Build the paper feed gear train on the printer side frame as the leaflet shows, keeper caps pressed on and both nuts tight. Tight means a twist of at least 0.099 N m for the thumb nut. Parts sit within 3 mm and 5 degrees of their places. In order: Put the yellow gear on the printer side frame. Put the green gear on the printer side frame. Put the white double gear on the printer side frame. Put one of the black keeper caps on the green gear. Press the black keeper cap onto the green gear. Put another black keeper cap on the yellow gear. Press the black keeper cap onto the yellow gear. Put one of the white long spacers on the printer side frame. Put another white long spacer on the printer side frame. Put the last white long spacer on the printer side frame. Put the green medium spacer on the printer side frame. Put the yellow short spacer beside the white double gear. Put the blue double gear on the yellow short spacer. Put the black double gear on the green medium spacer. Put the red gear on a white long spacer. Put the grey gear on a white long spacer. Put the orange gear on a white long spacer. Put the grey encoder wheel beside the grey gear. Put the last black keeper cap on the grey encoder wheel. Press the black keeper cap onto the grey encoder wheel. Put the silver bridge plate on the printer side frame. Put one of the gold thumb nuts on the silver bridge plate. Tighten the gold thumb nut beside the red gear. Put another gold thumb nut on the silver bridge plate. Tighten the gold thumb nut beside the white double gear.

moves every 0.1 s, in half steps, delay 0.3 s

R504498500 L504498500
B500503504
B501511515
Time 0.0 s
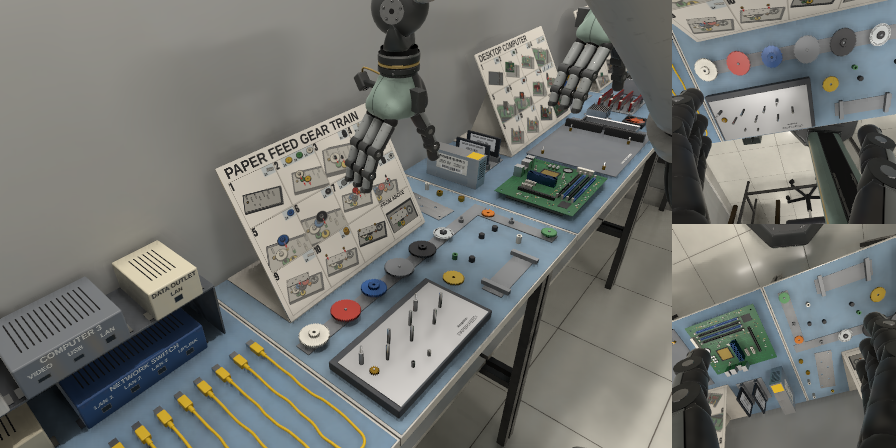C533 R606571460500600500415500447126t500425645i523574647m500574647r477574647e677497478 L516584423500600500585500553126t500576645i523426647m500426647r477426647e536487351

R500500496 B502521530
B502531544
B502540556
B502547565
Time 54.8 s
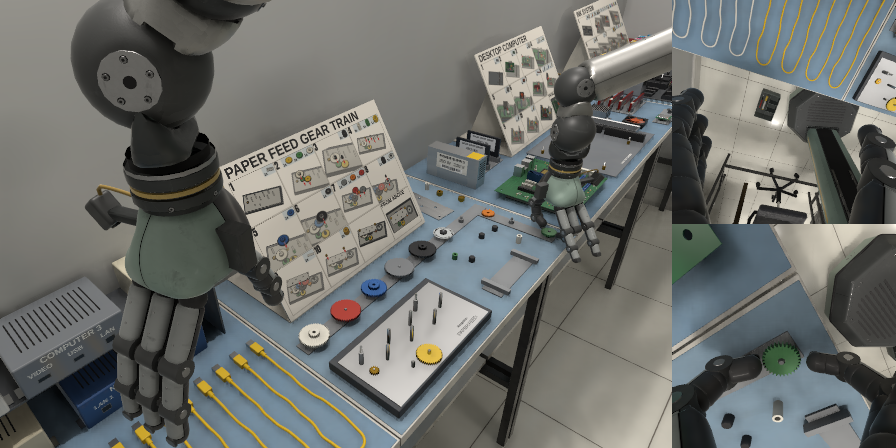C533 R603649464501600500535500406033t500474629i523602629m500525630r477600632e669546472 L469572319500600500549500587126t500576645i523426647m500426647r477426647e520475266

Rt500503500m500495500
Rt500504500m500495500
Rt500504500m500495500
Rt500501499i500499501m500498499r500502498
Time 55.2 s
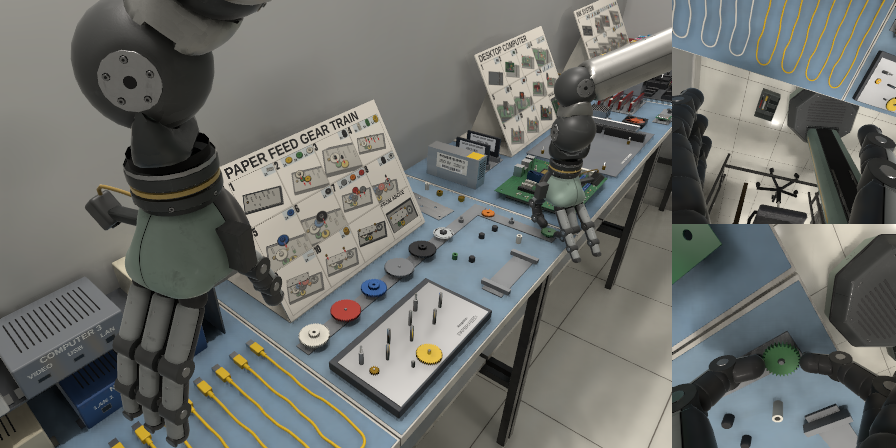C533 R603649464501600500535500406026t500476629i523602629m500519630r477600632e669546472 L469572319500600500549500587126t500576645i523426647m500426647r477426647e520475266

Rt500502498i500496504m500495497r500499501
Ri500494505r500496503
Rt500504498i500494505m500494497r500495504
Ri500494505m500494498r500495504
Ri500494505r500494504
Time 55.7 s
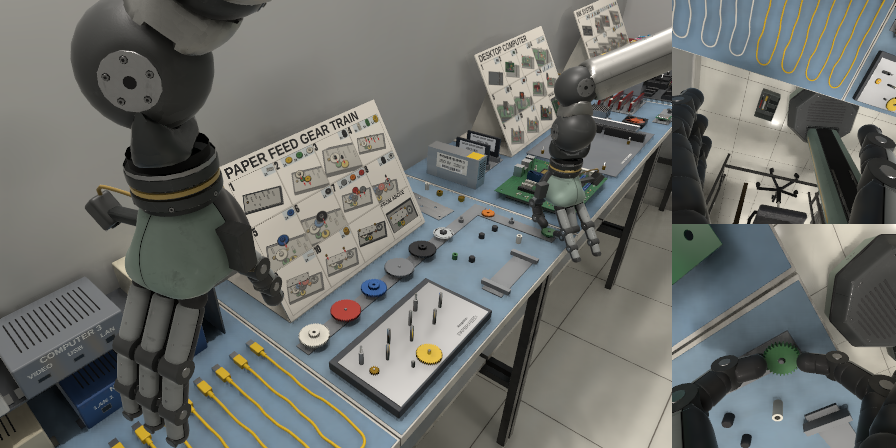C533 R603649464501600500535500406023t500477629i523602630m500517631r477599632e669546472 L469572319500600500549500587126t500576645i523426647m500426647r477426647e520475266

Ri500493505
Ri500496503r500497502
Rr500496502
Ri500498501r500495503
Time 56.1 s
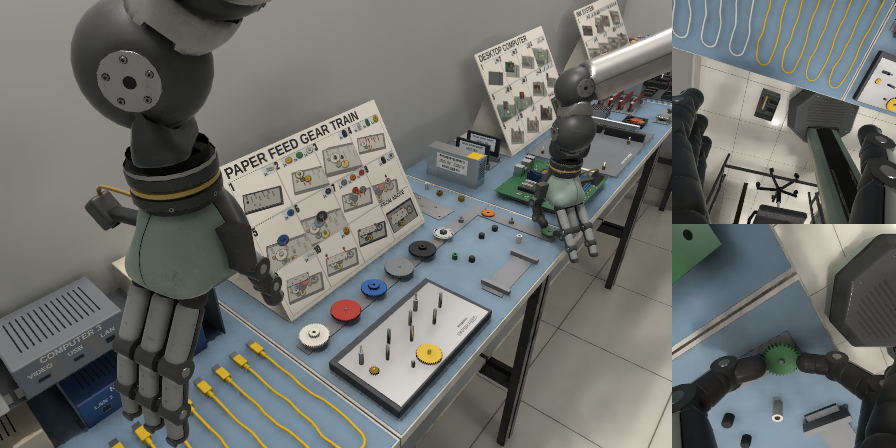C533 R603649464501600500535500406023t500477629i523594636m500517630r477592638e669546472 L469572319500600500549500587126t500576645i523426647m500426647r477426647e520475266

Ri500499500
Rr500496502
Ri500498501
Ri500495503r500497501
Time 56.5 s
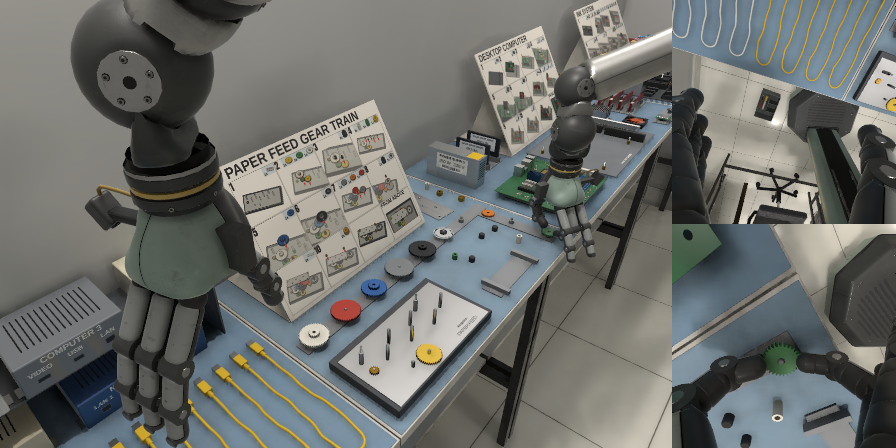C533 R603649464501600500535500406023t500477629i523589640m500517630r477586641e669546472 L469572319500600500549500587126t500576645i523426647m500426647r477426647e520475266

hold
hold
R500498500
R500494500
R500490500i500498501
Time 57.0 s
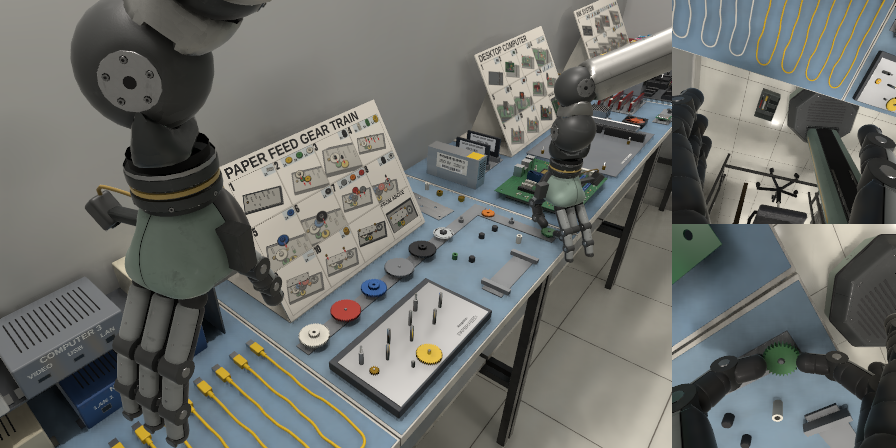C533 R603649464501600500535500406023t500477629i523586641m500517630r477583643e669546472 L469572319500600500549500587126t500576645i523426647m500426647r477426647e520475266

R500488498
R500486498
R500484500
R500484500
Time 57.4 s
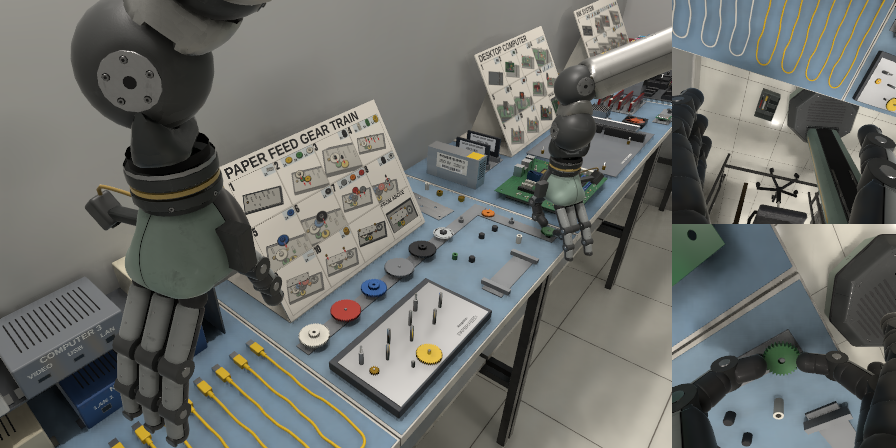C533 R603648464501600500535500406022t500477629i523584642m500517631r477582643e669546472 L469572319500600500549500587126t500576645i523426647m500426647r477426647e520475266

R502486498
R502488496
hold
R500496498
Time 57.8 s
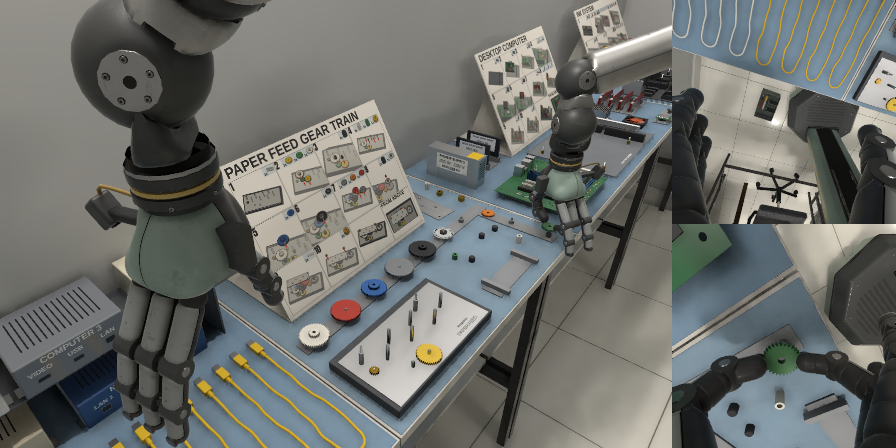C533 R603645465501600500535500406022t500477629i523583643m500517631r477582643e670546471 L469572319500600500549500587126t500576645i523426647m500426647r477426647e520475266

hold
hold
hold
R502496500
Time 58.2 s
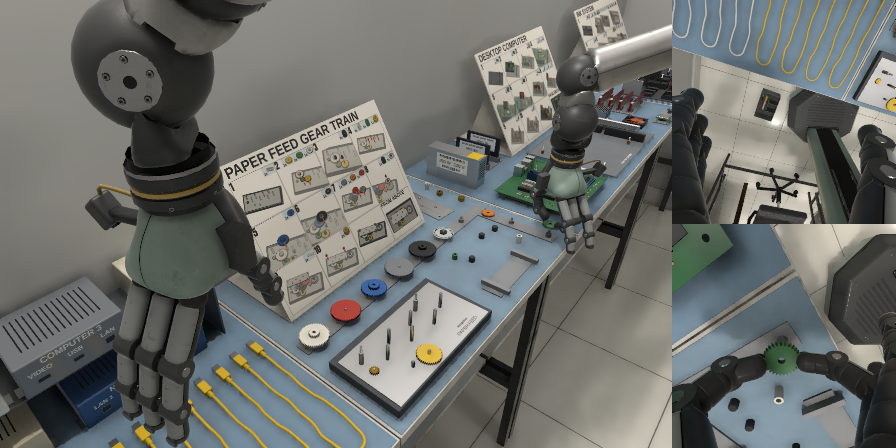C533 R603644464501600500535500406022t500477629i523583643m500517631r477582643e670546471 L469572319500600500549500587126t500576645i523426647m500426647r477426647e520475266

R500492500
R496488500
R492484502
R488480505
R484476505
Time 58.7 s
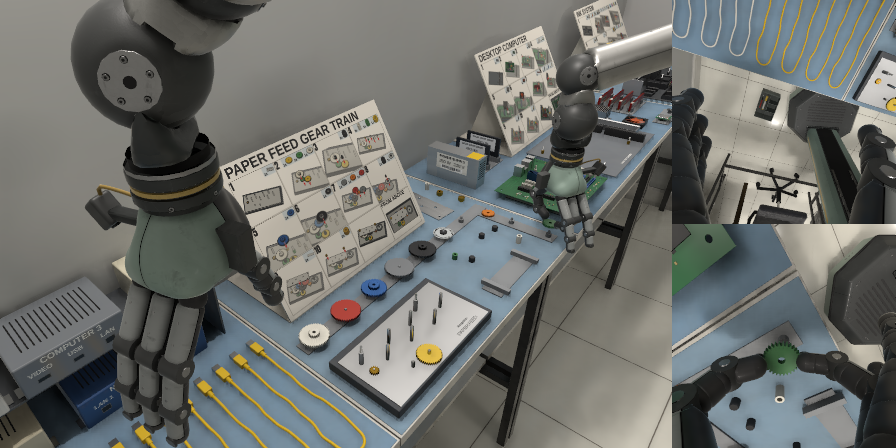C533 R603643465501600500535500406022t500477629i523583643m500517631r477582643e670546471 L469572319500600500549500587126t500576645i523426647m500426647r477426647e520475266

R478474499
R472476494
R463480488
R455482483
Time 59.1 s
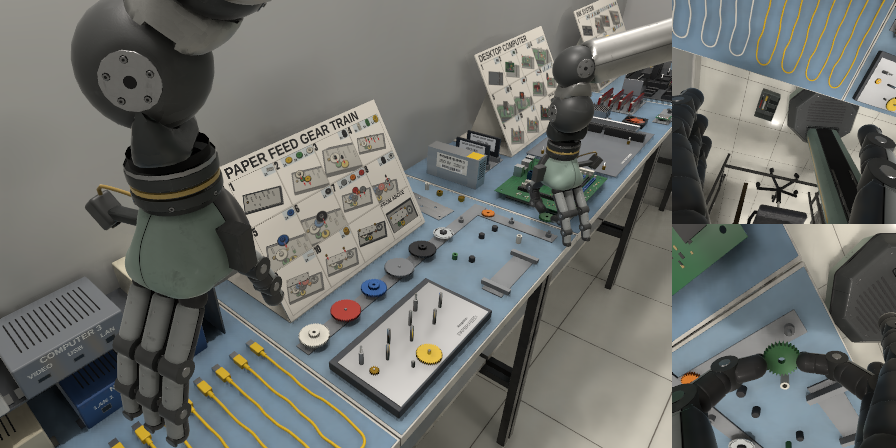C533 R600640466501600500535500406022t500477629i523583643m500517631r477583643e669546472 L469572319500600500549500587126t500576645i523426647m500426647r477426647e520475266

R448486477
R444488473
R440490472
R438490470e419490519
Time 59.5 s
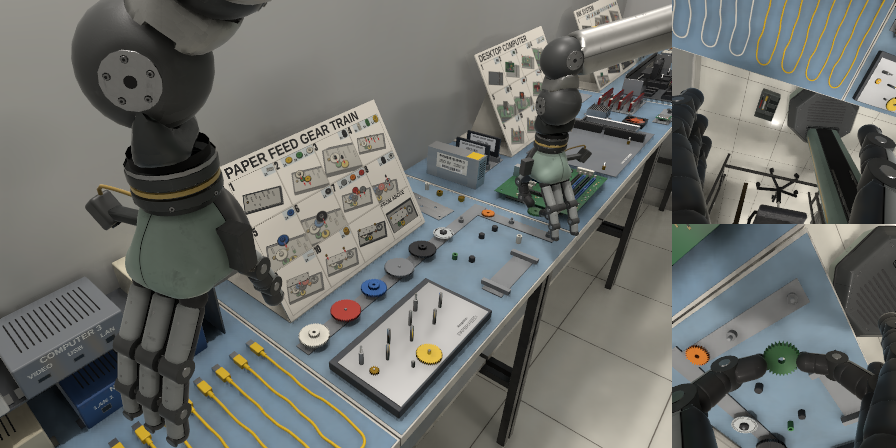C533 R593635464501600500535500406022t500477629i523583643m500517631r477582643e660543476 L469572319500600500549500587126t500576645i523426647m500426647r477426647e520475266

R434492466498498500500e415490515
R434492464
R430492464t500503499i500499500m500493496
R428492462
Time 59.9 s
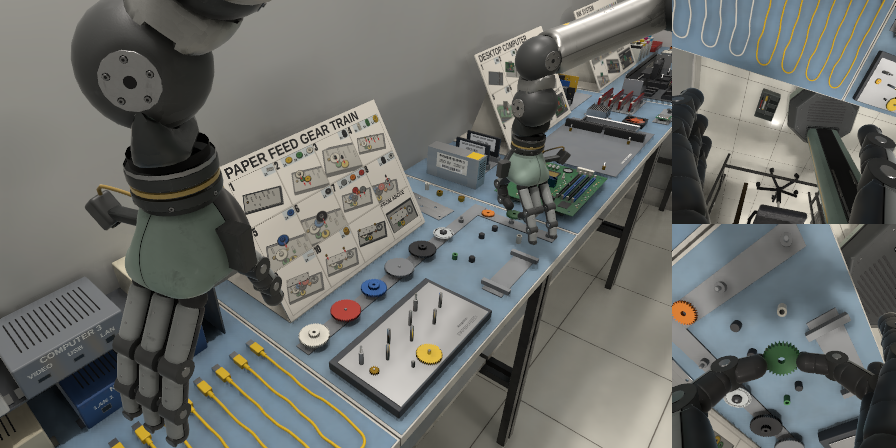C533 R578633457501600500535500406022t500477629i523583643m500517631r477582643e639538482 L469572319500600500549500587126t500576645i523426647m500426647r477426647e520475266

R425490459500498502500e397470490
R425490457e399466484
R427490452500498500500
R430492444
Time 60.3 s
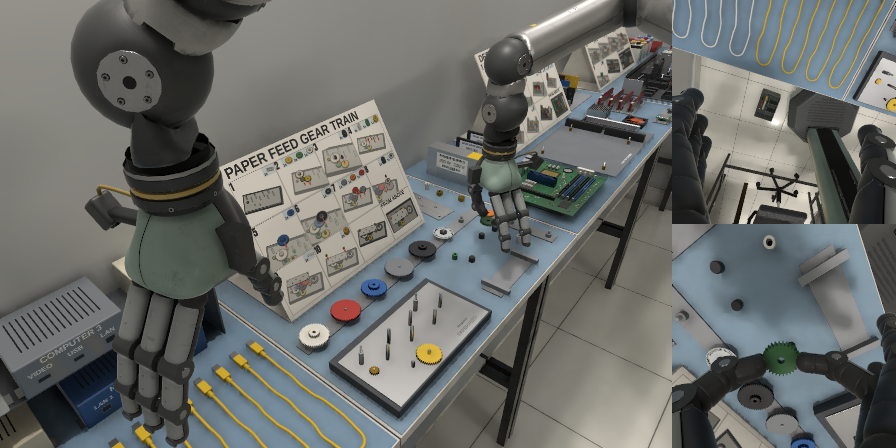C533 R562632450501600499535499406022t500477630i523582643m500517630r477582643e618534482 L469572319500600500549500587126t500576645i523426647m500426647r477426647e520475266

R436492438e406480468
R446494431e409472462
R453494425e415482459
R463496420500498500500
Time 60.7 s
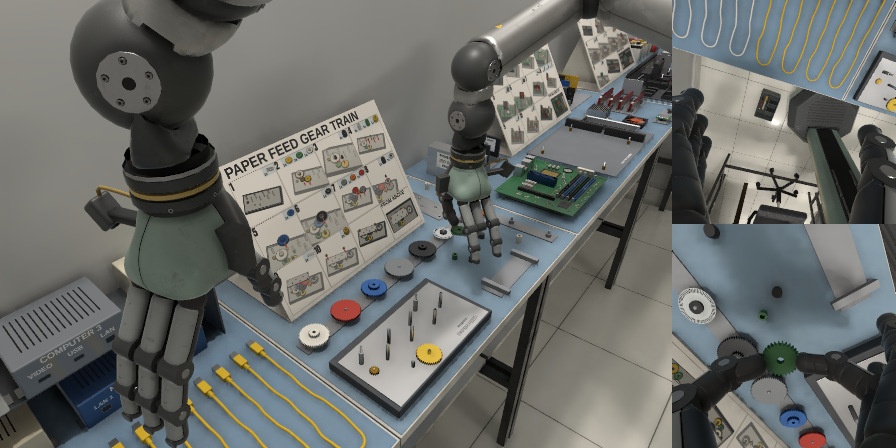C533 R546630439501600499536499407022t500477630i523582643m500517630r477582643e598530477 L469572319500600500549500587126t500576645i523426647m500426647r477426647e520475265

R471498418
R477498417
R477498417
R477500417500498500500
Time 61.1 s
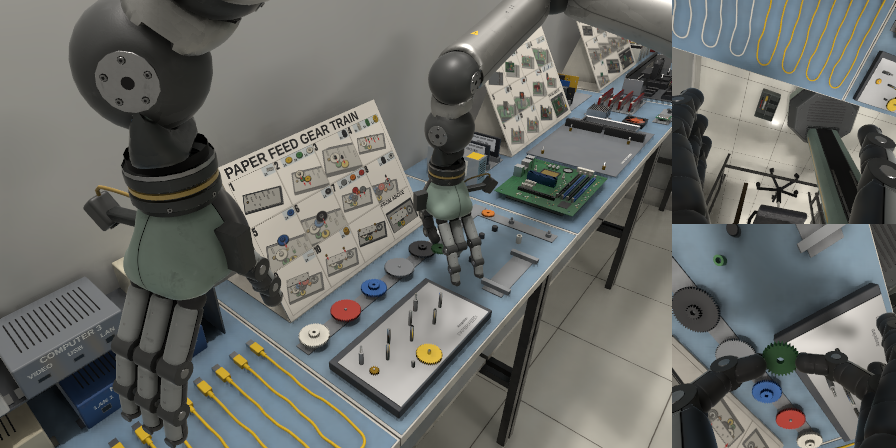C533 R537630424502600500537499407022t500477630i523582643m500517630r477582643e584527470 L469572319500600500549500587126t500576645i523426647m500426647r477426647e520475265

R479500421t500504498m500495498e441500446
R481500425e447496445
R484500431e452484443
R484500431e454482441
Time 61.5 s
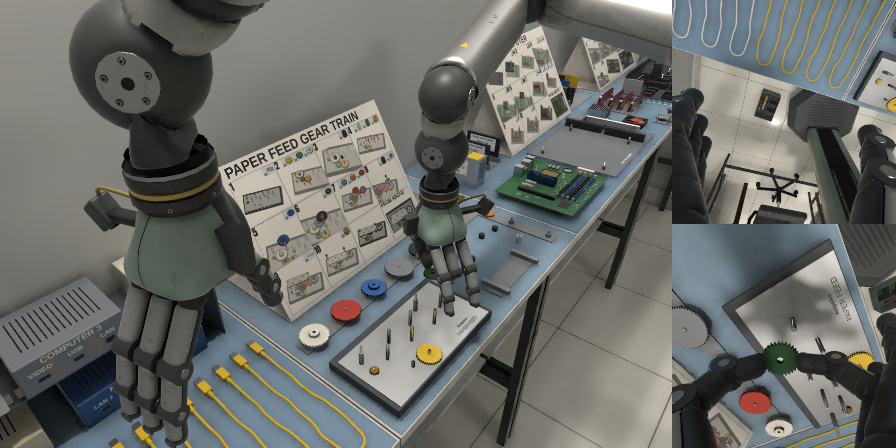C533 R531630407502600500538499407022t500477630i523582643m500517630r477583643e570529460 L469572319500600500549500587126t500576645i523426647m500426647r477426647e520475265

R484502437e461496446
R484506439e465508450
R485512447
R485514453
